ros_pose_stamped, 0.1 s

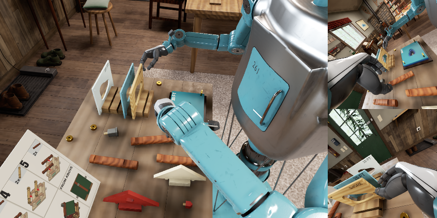R 426 -416 112, 47 83 -31, 81 -54 -23, 12, tips 15 33 124, 21 61 125, 4 61 125. L 432 45 232, 2 -19 -98, -12 97 -19, 43, tips 15 -18 124, 21 -76 125, 4 -76 125. Base. Camera 525 466 748, -14 -68 -72, -98 20 1
right_pose: {position: {x: 0.4256, y: -0.4165, z: 0.1125}, orientation: {x: -0.745, y: -0.319, z: -0.466, w: 0.355}}
right_gripper: {position: 0.0124}
right_thumb: {thumb_x: 0.0155, thumb_y: 0.0333, thumb_z: 0.1240}
right_index: {index_x: 0.0210, index_y: 0.0606, index_z: 0.1252}
right_middle: {middle_x: 0.0041, middle_y: 0.0607, middle_z: 0.1250}
left_pose: {position: {x: 0.4319, y: 0.0450, z: 0.2317}, orientation: {x: -0.061, y: 0.994, z: -0.094, w: 0.004}}
left_gripper: {position: 0.0430}
left_thumb: {thumb_x: 0.0153, thumb_y: -0.0178, thumb_z: 0.1244}
left_index: {index_x: 0.0212, index_y: -0.0757, index_z: 0.1253}
left_middle: {middle_x: 0.0042, middle_y: -0.0758, middle_z: 0.1252}
base: {forward: 0.0000, left: 0.0000, turn_left: 0.000}

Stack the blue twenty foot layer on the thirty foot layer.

right_pose: {position: {x: 0.4626, y: -0.4217, z: 0.1076}, orientation: {x: -0.692, y: -0.381, z: -0.528, w: 0.313}}
right_gripper: {position: 0.0125}
right_thumb: {thumb_x: 0.0162, thumb_y: 0.0339, thumb_z: 0.1240}
right_index: {index_x: 0.0211, index_y: 0.0601, index_z: 0.1255}
right_middle: {middle_x: 0.0041, middle_y: 0.0608, middle_z: 0.1250}
left_pose: {position: {x: 0.4321, y: 0.0449, z: 0.2315}, orientation: {x: -0.061, y: 0.994, z: -0.094, w: 0.004}}
left_gripper: {position: 0.0425}
left_thumb: {thumb_x: 0.0146, thumb_y: -0.0179, thumb_z: 0.1242}
left_index: {index_x: 0.0215, index_y: -0.0755, index_z: 0.1254}
left_middle: {middle_x: 0.0042, middle_y: -0.0752, middle_z: 0.1247}
